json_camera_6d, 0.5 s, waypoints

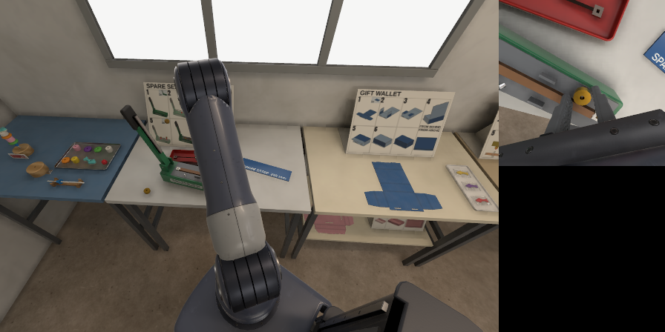R -150 14 922, 0 64 77, 85 -41 34, 32. Base. Camera 1551, 0 -64 -77
{"arm": {"position": [-0.150, 0.014, 0.922], "rotation": [-0.529, -0.653, 0.542, 0.849, -0.406, 0.339], "gripper": 0.032}, "base": [0.000, 0.000, 0.000]}

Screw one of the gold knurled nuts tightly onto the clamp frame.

{"arm": {"position": [-0.150, 0.013, 0.923], "rotation": [-0.889, -0.352, 0.292, 0.457, -0.683, 0.570], "gripper": 0.032}, "base": [0.000, 0.000, 0.000]}
